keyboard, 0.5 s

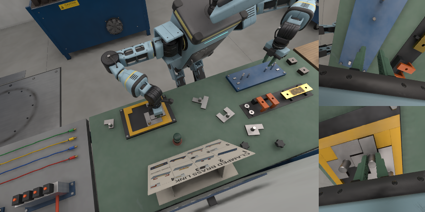R -98 851 447, -1 100 0, 28 0 -96, 17. L 574 748 707, 0 100 0, 51 0 -86, 28. Base. Camera 1754, -9 86 51, 99 10 0

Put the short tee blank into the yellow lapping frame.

R> d1 f3 s1 z11
